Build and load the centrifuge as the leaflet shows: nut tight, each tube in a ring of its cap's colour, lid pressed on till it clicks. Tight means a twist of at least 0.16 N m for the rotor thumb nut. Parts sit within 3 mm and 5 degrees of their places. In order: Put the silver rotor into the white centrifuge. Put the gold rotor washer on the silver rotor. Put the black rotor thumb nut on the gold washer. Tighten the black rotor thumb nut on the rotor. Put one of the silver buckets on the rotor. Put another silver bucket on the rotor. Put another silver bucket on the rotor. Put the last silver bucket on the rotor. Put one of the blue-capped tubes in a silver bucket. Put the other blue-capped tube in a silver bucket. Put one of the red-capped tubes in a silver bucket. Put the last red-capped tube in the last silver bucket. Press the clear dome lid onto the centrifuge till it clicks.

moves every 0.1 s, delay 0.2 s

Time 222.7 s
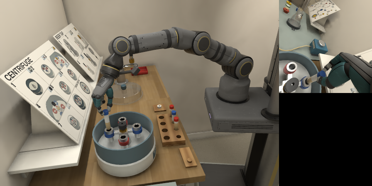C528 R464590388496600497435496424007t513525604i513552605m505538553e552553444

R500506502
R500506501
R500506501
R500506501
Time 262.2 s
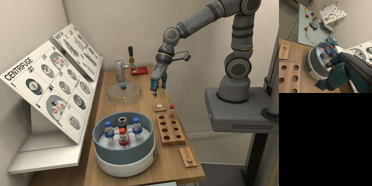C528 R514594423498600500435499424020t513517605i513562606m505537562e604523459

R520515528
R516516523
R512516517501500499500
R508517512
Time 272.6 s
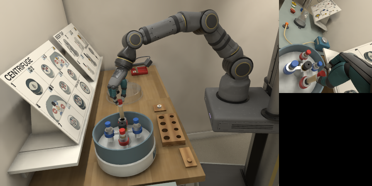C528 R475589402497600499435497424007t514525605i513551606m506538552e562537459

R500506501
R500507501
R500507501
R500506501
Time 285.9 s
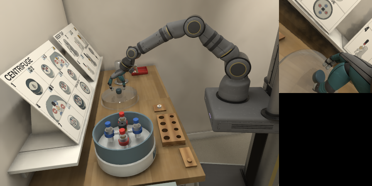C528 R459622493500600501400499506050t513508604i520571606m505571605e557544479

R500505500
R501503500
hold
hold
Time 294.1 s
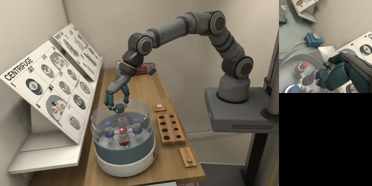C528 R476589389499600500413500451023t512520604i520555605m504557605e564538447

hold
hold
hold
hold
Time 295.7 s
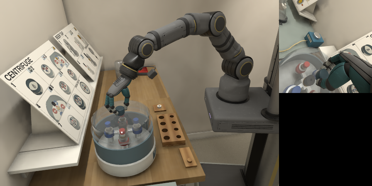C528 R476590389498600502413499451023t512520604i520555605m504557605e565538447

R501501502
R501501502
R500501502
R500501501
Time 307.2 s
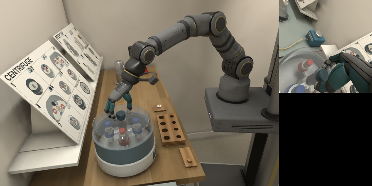C528 R476594389497600503413499451049t513508604i520569606m506571605e565538446

hold
hold
Rm499500500
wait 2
R500496501
R500491501
R500485501
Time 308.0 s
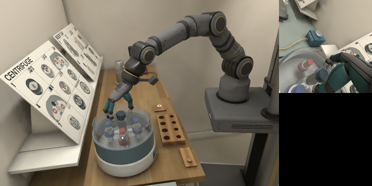C528 R476594389497600503413499451055t513505604i520573606m505574605e565538446

R500481502
R500478502
R500476503
R502475505499500500500i500501500
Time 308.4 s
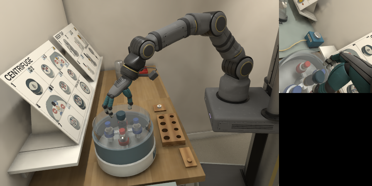C528 R476588389497600503413499451055t513505604i520573606m505574605e565537447

R505474510
R509474517499500499500t500497501i500502500m500502500
R513474523
R516476527t500496500i500504500m500504500
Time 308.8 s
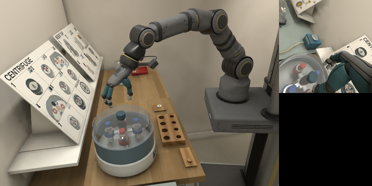C528 R478578393498600502413499451058t513504605i520575606m505574605e567535449

R518478529
R518481530t500497500i500504500m500504500
R517484530500500499500
R516486530t500496500i500503500m500504500
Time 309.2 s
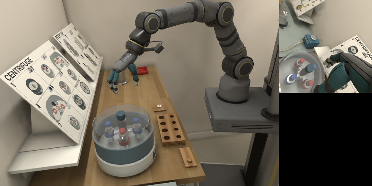C528 R484572401498600502413499451065t513501605i520578606m505578605e575530454

R516487530
R516488529499500499500t500496500i500504500m500504500
R516490529
R516492528t500497500i500503500m500504500
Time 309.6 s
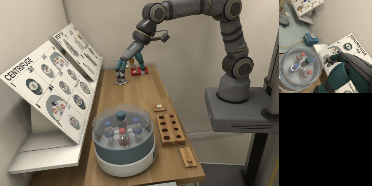C528 R490567411498600501413499450073t513496605i520582606m505582605e584526458

R515493527
R514495525t500497499i500503499m500504500
R512496524
R511498521500500499500t500496499i500503499m500504500
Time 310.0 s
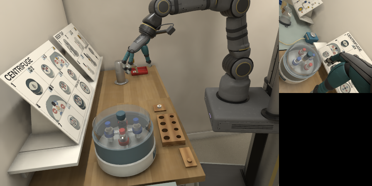C528 R495564420498600500413499451080t512493604i520586605m505586605e592524461

R510498518i500504499
R507499513
hold
hold
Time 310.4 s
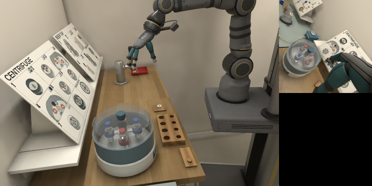C528 R499564427499600500413499450080t512489603i520588605m505590606e597523461

hold
hold
R500500501
hold
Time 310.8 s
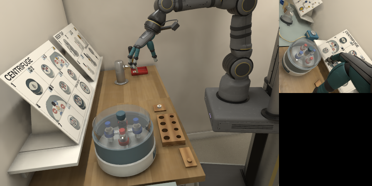C528 R499564427499600501413500451080t512489603i520589604m505590606e597523462

hold
hold
hold
hold
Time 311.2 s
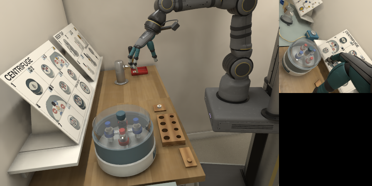C528 R499564427499600501413500451080t512489603i520589604m505590606e597523462

done
